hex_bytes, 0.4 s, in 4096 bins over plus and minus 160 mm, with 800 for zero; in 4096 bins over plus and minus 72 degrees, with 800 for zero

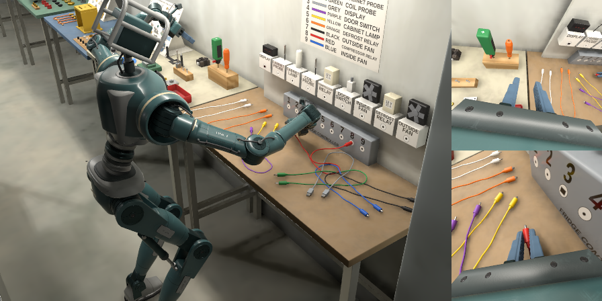R 239 983 1724, -21 71 67, 96 0 29, 12. L -190 718 2135, 67 70 24, 34 0 -94, 30. Base. Camera 1021, -2 53 85, 100 4 0

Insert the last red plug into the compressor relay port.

874801789800800800FF9800800800800800800B99800800800
